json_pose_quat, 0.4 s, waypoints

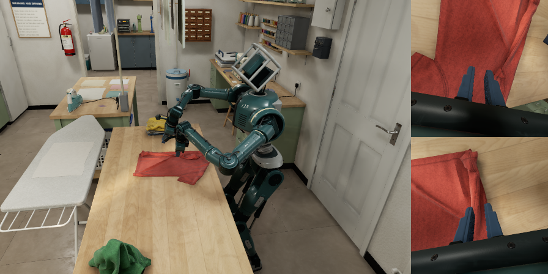R 564 -80 998, 36 -21 -91, -9 -98 19, 19. L 497 83 995, 13 -38 -92, -12 -92 37, 18. Base. Camera 615 1434 1790, -18 -87 -46, -98 19 2
{"right": {"position": [0.564, -0.080, 0.998], "rotation": [0.102, 0.977, -0.029, 0.186], "gripper": 0.019}, "left": {"position": [0.497, 0.083, 0.995], "rotation": [0.191, 0.977, -0.049, 0.077], "gripper": 0.018}, "base": [0.000, 0.000, 0.000]}

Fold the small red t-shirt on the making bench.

{"right": {"position": [0.497, -0.078, 1.000], "rotation": [0.004, 0.992, -0.059, 0.112]}, "left": {"position": [0.558, 0.108, 1.001], "rotation": [0.116, 0.986, -0.046, 0.115]}}
